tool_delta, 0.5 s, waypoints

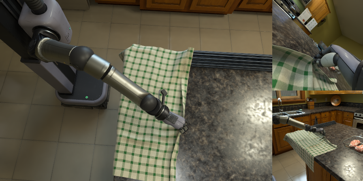R 199 807 114, 46 85 -26, 70 -53 -48, 0, tips 11 39 104, 18 41 105, 3 40 106, -10 38 102. Camera 1767, 0 95 33, 100 0 0

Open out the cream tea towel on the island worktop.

R517531514489503494500t508538474i497476485m502485491r500500500
